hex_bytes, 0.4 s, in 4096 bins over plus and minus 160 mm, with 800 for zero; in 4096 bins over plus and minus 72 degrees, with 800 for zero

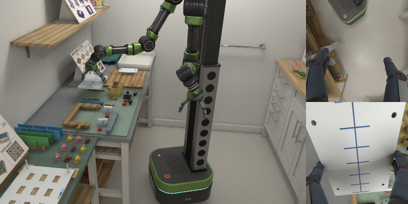R -408 834 1910, 4 100 -1, 99 -5 -10, 126, tips 0 -85 139, 12 87 139, -12 87 139. L 245 781 1396, -1 100 6, 90 4 -44, 126, tips 0 75 145, 12 -74 147, -12 -74 147. Base. Camera 949, 1 46 89, 100 -3 0

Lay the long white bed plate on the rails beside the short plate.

7EC7FC8048008008000008008008008008008008008008007EB8048098008008000008008008008008008008008008006BC65B800
